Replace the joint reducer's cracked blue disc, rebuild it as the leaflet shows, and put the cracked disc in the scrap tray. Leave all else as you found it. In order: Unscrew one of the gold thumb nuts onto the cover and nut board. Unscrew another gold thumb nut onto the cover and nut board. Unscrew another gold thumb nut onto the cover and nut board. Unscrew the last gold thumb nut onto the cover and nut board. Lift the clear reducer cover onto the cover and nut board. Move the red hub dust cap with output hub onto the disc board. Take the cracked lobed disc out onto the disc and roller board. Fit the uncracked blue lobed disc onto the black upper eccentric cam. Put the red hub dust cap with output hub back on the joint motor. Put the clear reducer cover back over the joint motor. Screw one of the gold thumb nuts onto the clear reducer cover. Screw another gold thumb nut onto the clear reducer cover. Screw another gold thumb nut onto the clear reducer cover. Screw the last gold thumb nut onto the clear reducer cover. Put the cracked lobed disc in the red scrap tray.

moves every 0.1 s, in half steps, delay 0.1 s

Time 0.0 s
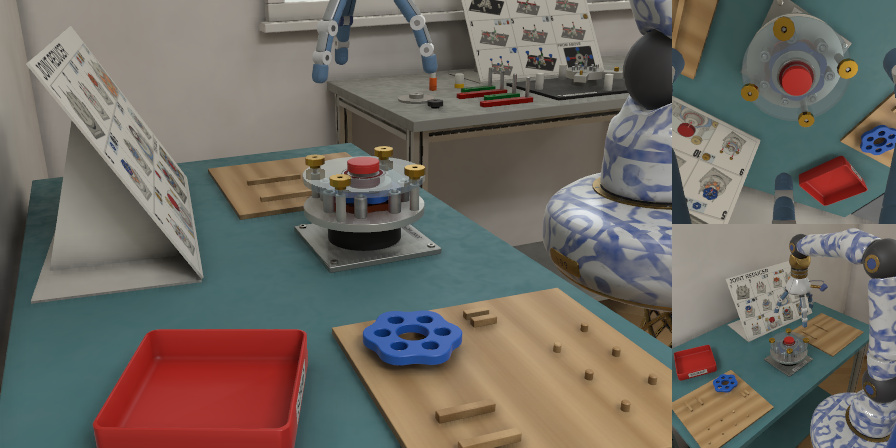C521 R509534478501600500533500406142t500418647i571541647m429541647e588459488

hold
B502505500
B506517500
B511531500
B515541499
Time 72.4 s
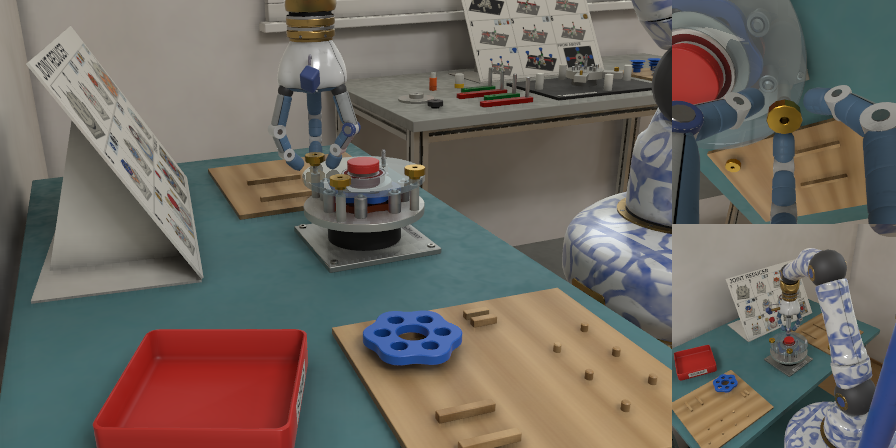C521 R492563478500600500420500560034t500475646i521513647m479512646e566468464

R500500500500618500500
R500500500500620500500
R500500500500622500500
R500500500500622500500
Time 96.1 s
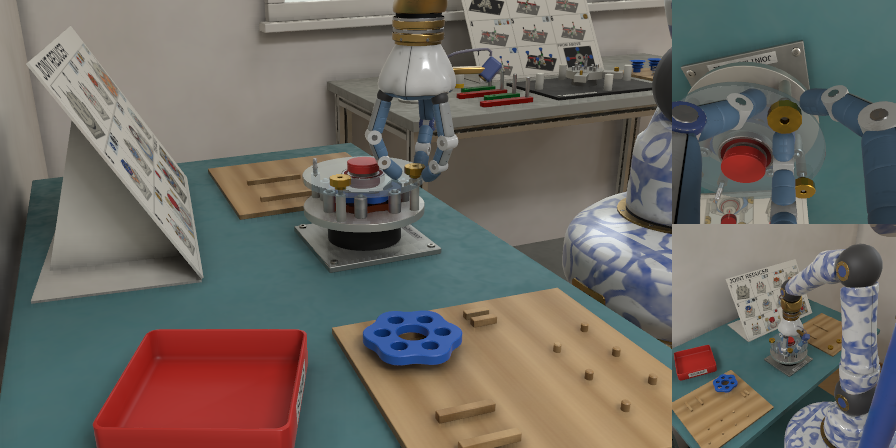C521 R523564463500600500452500412030t500477647i520510646m479511647e593458465

R500500500497622499500
R500500500500620500500t500499500i501501500
R500500500500620500500m499501500
R500500500498622501500t500499500i501501501
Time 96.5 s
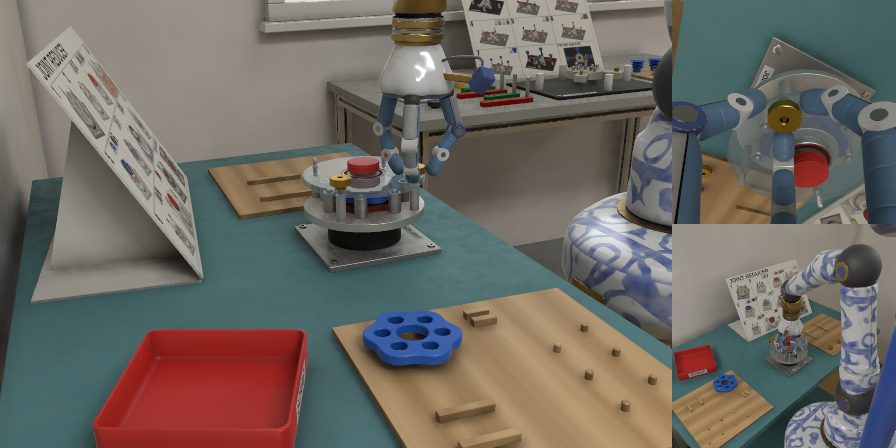C521 R523564463500600500402500482030t500477647i520511646m479511646e593458464

R500500500498620501500t500499500i501501501
R502500499497622499500
R500500500499620498500
R500500500500620500500
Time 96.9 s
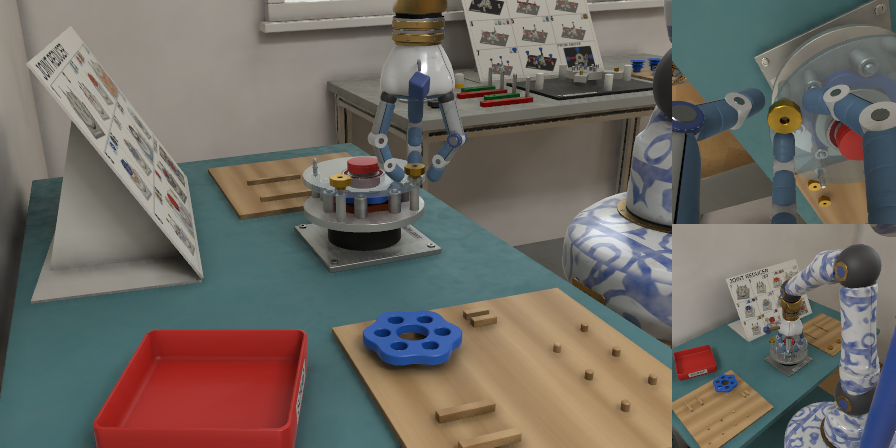C521 R523564463500600500425500566033t500475647i521512647m479512646e593458464

R500500500500620500500
R500500500498622501500
R500500500498620501500
R503500501500612500500
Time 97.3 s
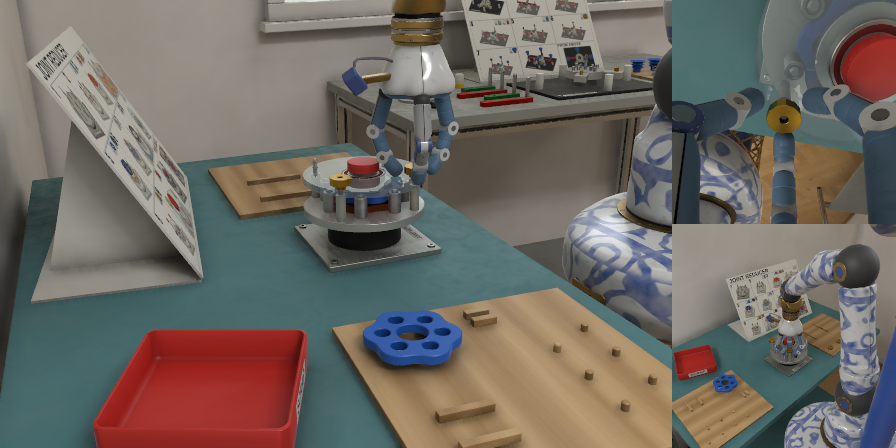C521 R523564463500600500505500600033t500475647i521512646m479512646e592458463

R500500500500602500500
R500500500500564500500
hold
R500500500500502500500
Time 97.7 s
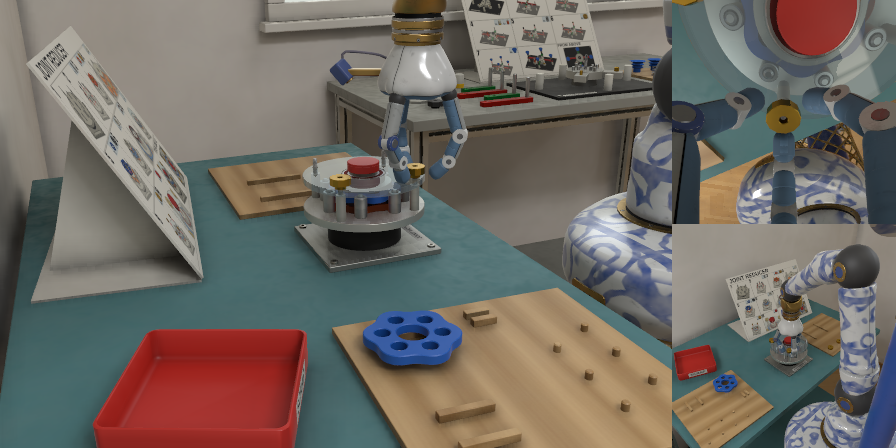C521 R523564463500600500568500573033t500475647i521512647m479512646e593458463

R500500500500500500500
hold
Rt500503500i498499500m502499500
Rt500505500i496498500m504498500
Rt500505500
Rt500505500i496498500m504498500
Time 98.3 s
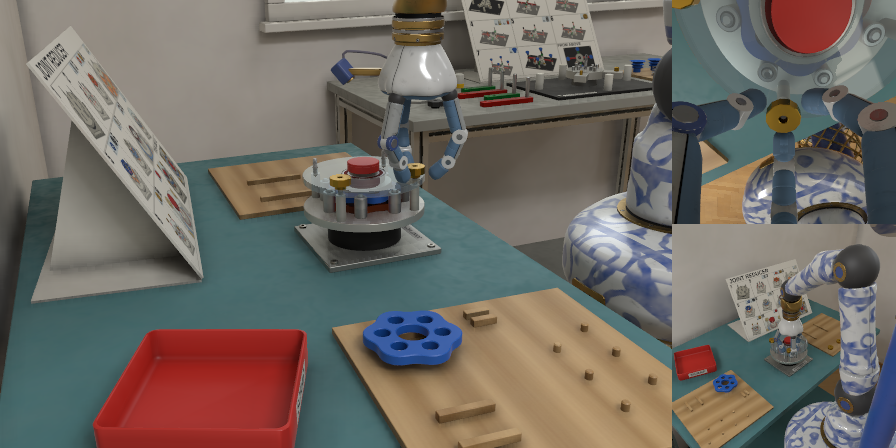C521 R524564463500600500569500573029t500478647i520511647m480512646e593458463

Rt500503500i496498500m504498500
Rt500500499i496498500m504498500
Ri500500499m502499500
R500502500t500506497i494497497m505497497
Rt500512496i489494494m510494494
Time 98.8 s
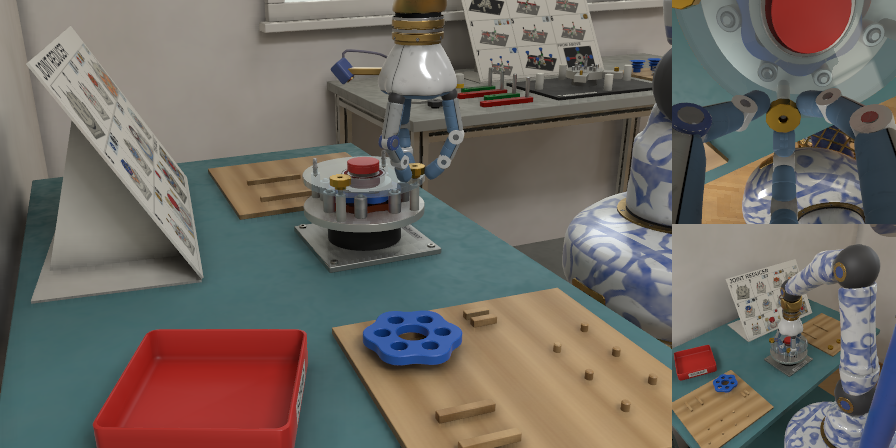C521 R524564463500600500569500573023t500479647i517509647m484509647e593458463

Rt500513495i487492493m512493493
R500500500500492500500t500509497i490494495m510494495
R500500500500454500500i490493495
R500500500500412500500
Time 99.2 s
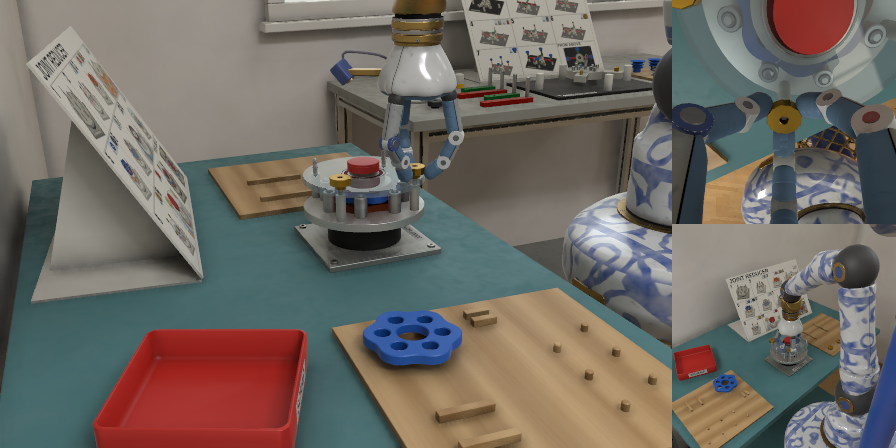C521 R523564463500600500567500574020t500482646i516509646m485509646e592458463

R500500500500390500500i489493495
R500500500502382499500t500510496i488492494m512493494
R500500500502380499500t500512495i486491493m514492493
R500500500500380500500i486490492m514492492
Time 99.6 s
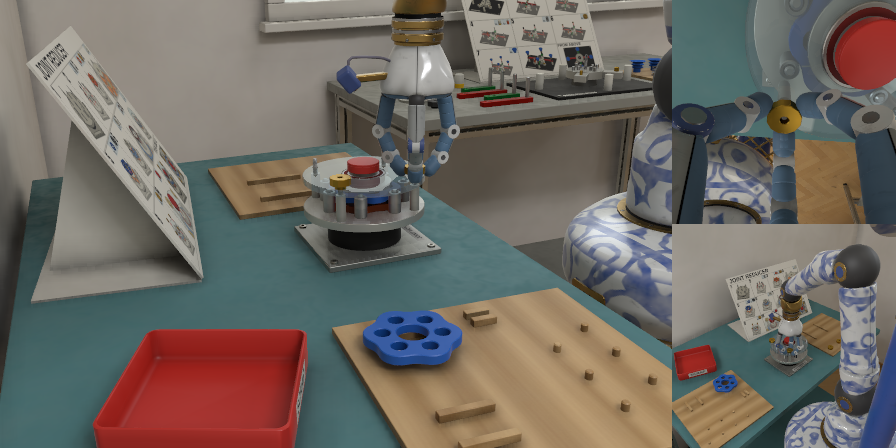C521 R523564463500600500499500600020t500482646i516510646m485509646e592458463

R500500500500380500500
R500500500500382500500
R500500500500380500500
R500500500500378500500
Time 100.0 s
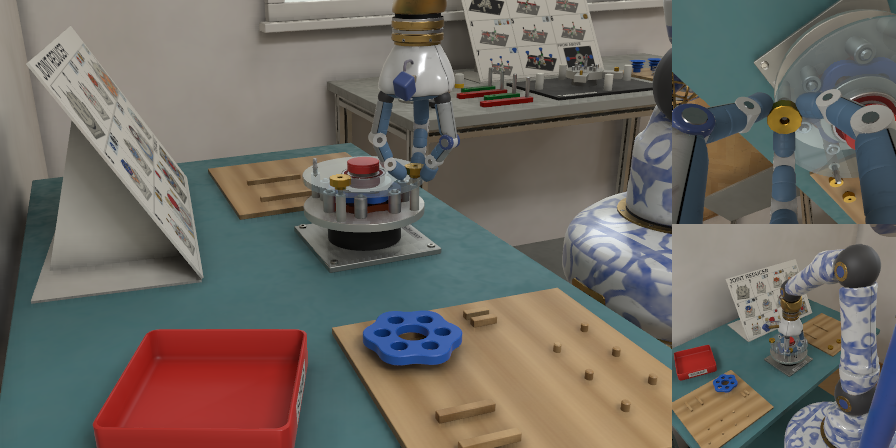C521 R523564463500600500422500562020t500482646i516510646m485509646e592458464

R500500500503378501500
R500500500503378501500
R500500500500378500500
R500500500500380500500
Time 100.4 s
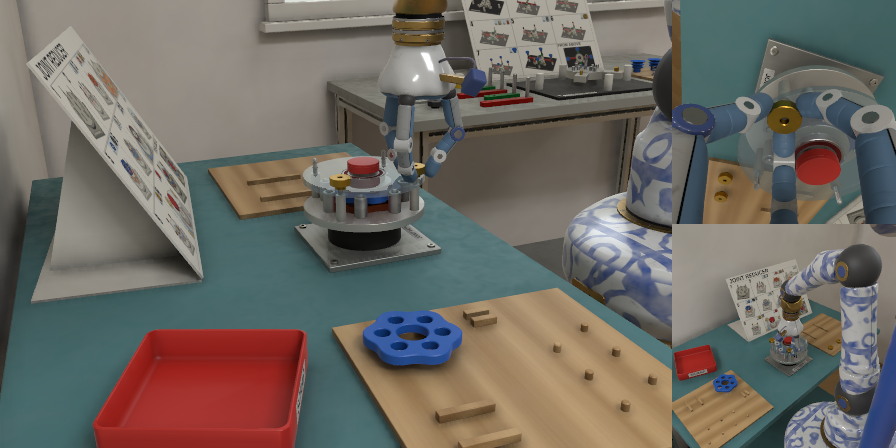C521 R523564463500600500403500476020t500482646i516510646m485509646e593458464

R500500500502378499500
R500500500503380501500
R500500500500380500500
R500500500500380500500
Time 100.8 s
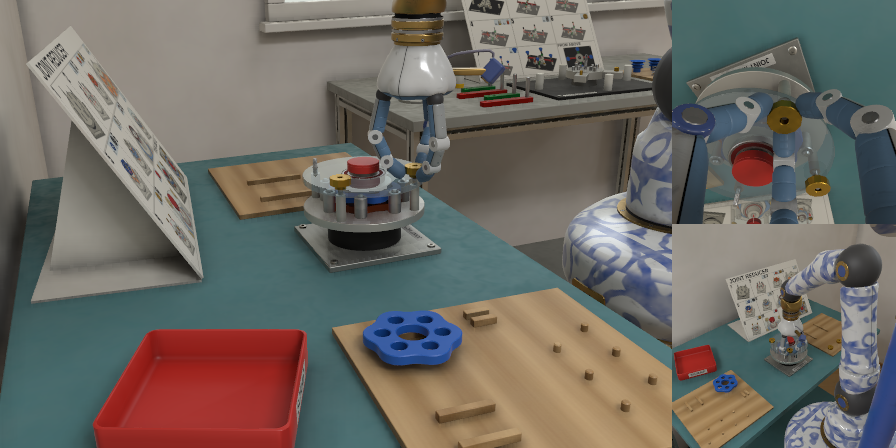C521 R523564463500600500458500409020t500482646i516509646m485509646e593458465

R500500500500378500500
R501498502501378502500
R501500502501380502500
R500500500503380501500
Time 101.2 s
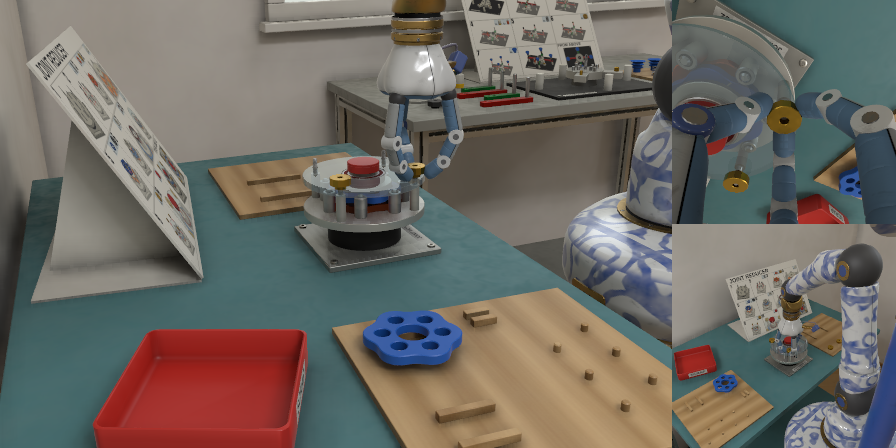C521 R523564463500600499544499410020t500482646i515510646m484509646e593458465

R500500500502382499500
R501500502500396500500
R501500502500436500500
Rm515493492
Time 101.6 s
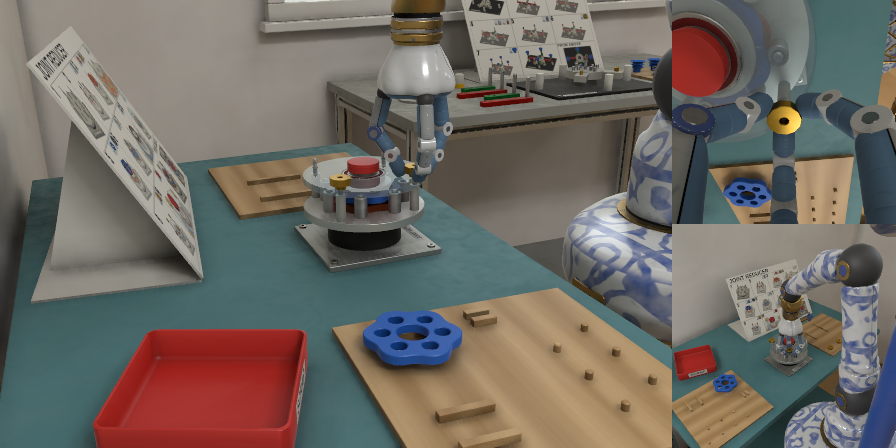C521 R523564463500600500596500473020t500482646i515509646m484509646e592458466

R500500500500496500500
hold
Rt500510495i489491494m513494493
Rt500506498i494494497m508496497
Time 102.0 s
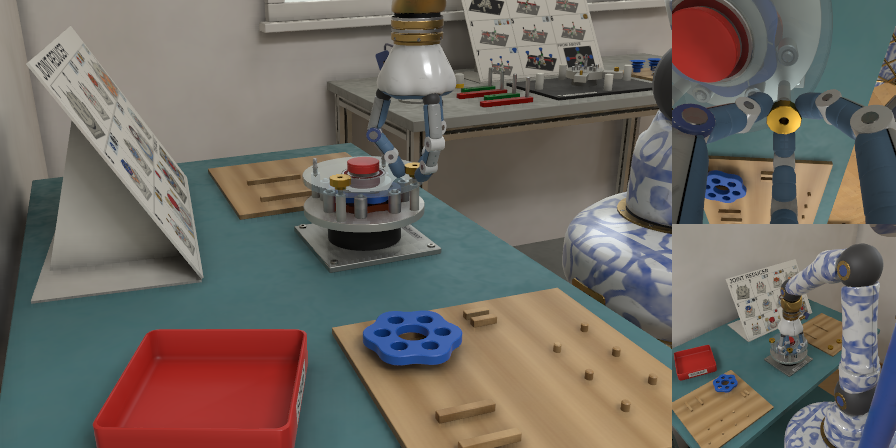C521 R523564463500600500599500484020t500482646i515509646m485509646e592458466

R501500502500502500500t500502499i498498499m503499499
Rt500499500i500501500m499500500
R501500502500504500500i501501500m499500500
R500500500500512500500t500499500i501501500m499501500
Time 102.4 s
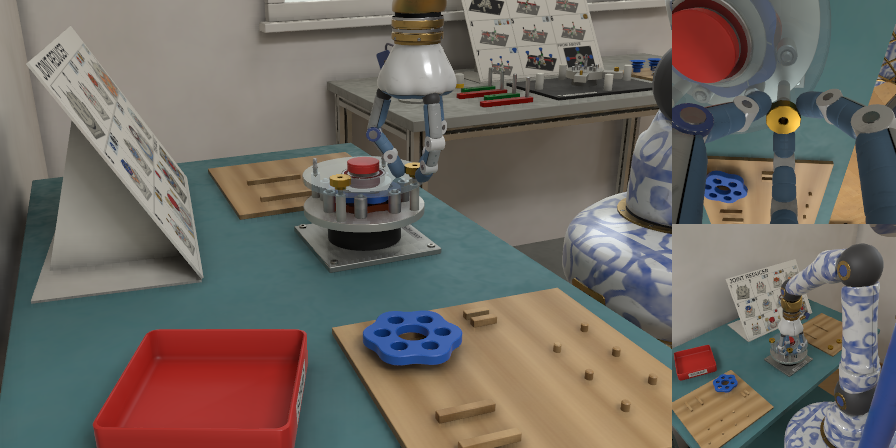C521 R523564463500600500599500483023t500480647i516510646m483510647e593458466

R500500500500548500500t500498500i502501500m499501500
R500500500500586500500t500495500i504502500m496502500
R500500500498608501500m496502500
R500500500498616501500
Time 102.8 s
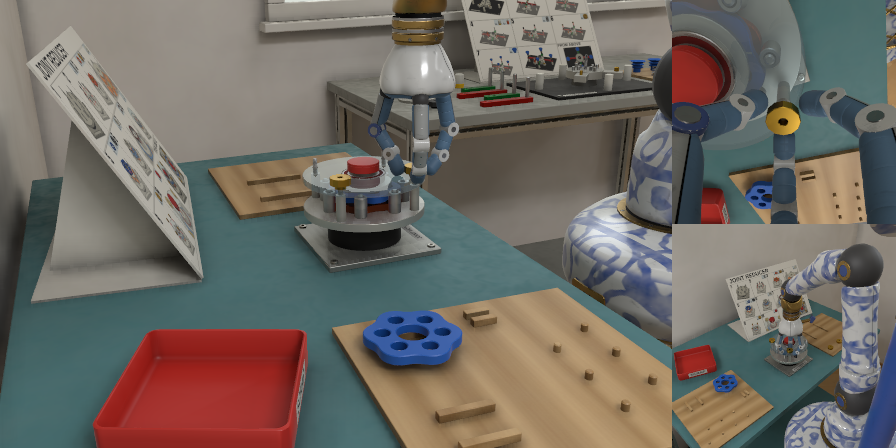C521 R523564463500600500581500442029t500477647i519511646m480511647e593458465

R500500500499618498500i502501500
R500500500499620498500
R499500498500622500500
R500500500500620500500
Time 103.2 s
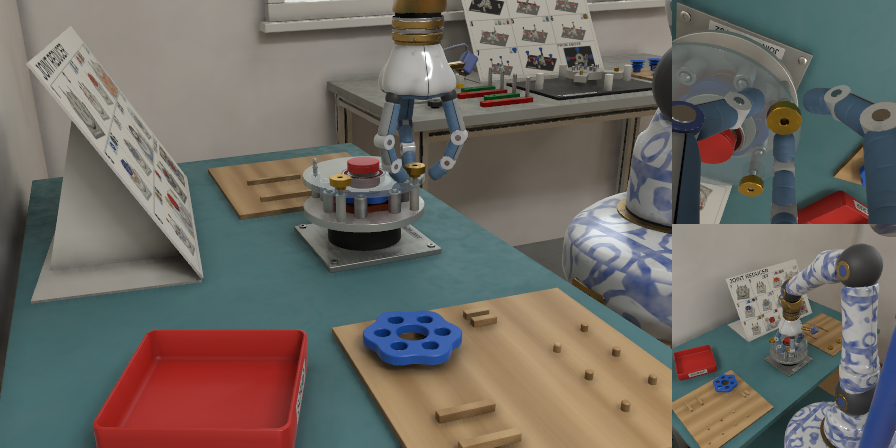C521 R523564463500600500506500400034t500475647i521512646m478513647e593458465

R500500500498620501500
R500500500498620501500
R500500500497620499500
R500500500497622499500
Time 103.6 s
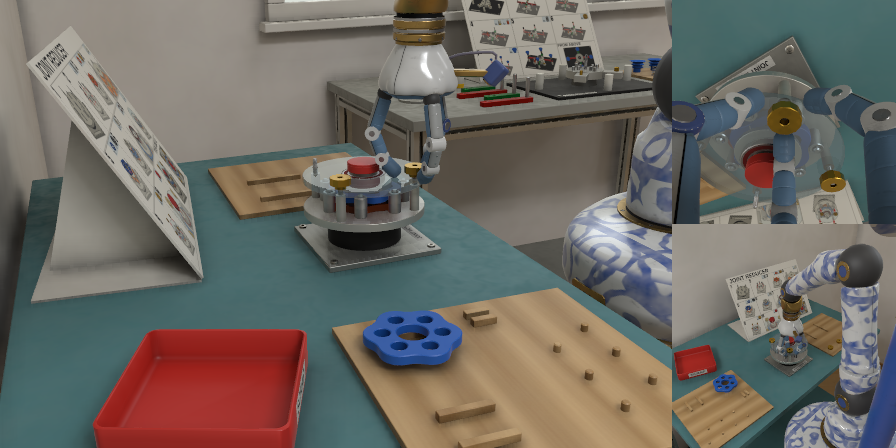C521 R524564463499600500426500433034t500475647i521513646m478513647e593458465

R500498500500620500500
R500500500500622500500
R500500500498620501500
R500500500498620501500
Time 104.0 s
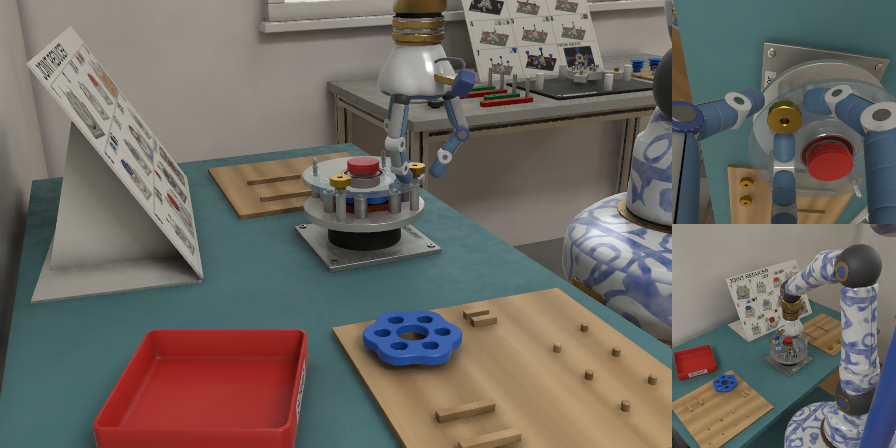C521 R523564463500600501401500516034t500475647i521513646m478513647e593458464

R500500500497620499500
R500500500499620498500
R500498500500620500500
R500500500500620500500
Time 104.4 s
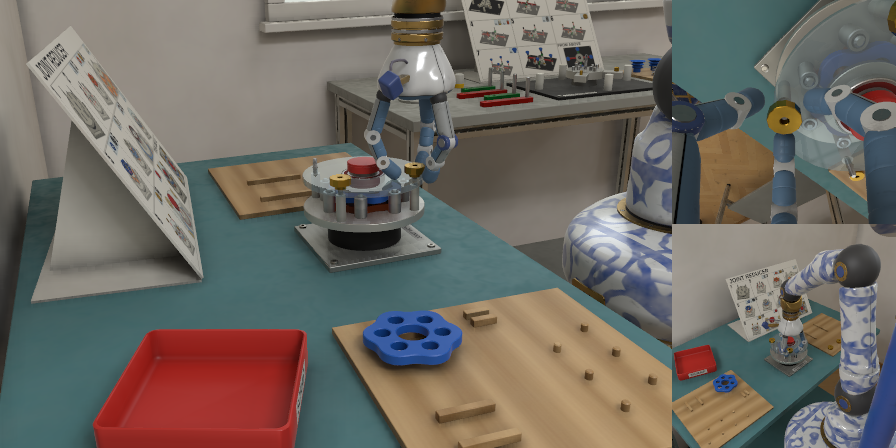C521 R523564463501600500451500587034t500475647i521513646m479513647e592458464

R500500500498620501500
R500500500498620501500
R502498499500616500500
R500500500500602500500
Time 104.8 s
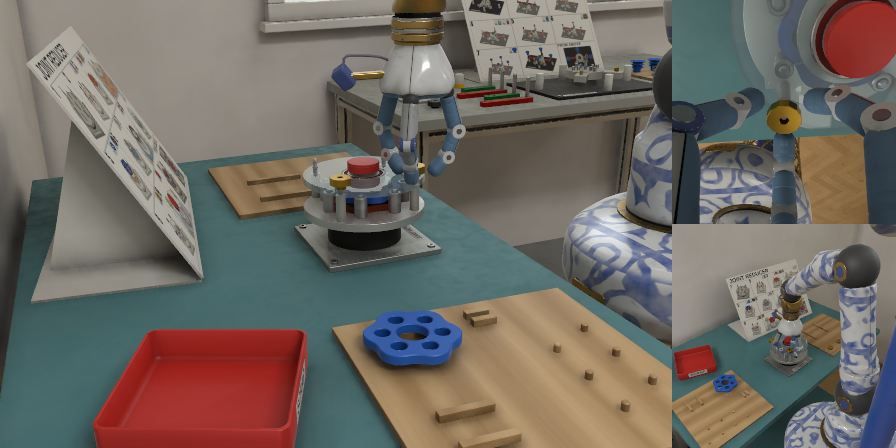C521 R523564462500600500537500593034t500475647i521513646m479513647e593458463

R500500500500562500500
R500500500500522500500
R500500500500504500500
hold
